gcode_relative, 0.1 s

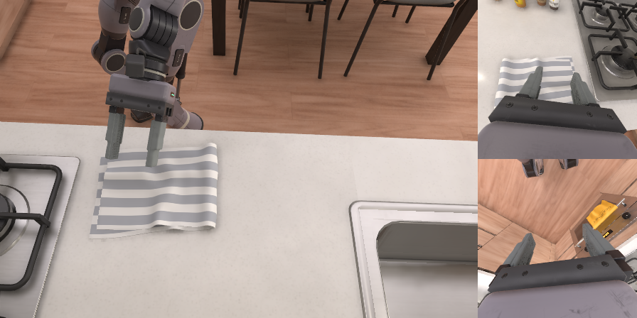R 341 12 605, 0 0 -100, 0 100 0, 94. L 429 671 460, 67 47 -57, 57 -82 -1, 56. Camera 533 1007 972, -38 -36 -85, -73 69 3

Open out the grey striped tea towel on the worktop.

T2 G91 G1 X7.1 Y-8.8 Z5.3 A0.4 B-0.7 C2.7 S46.1
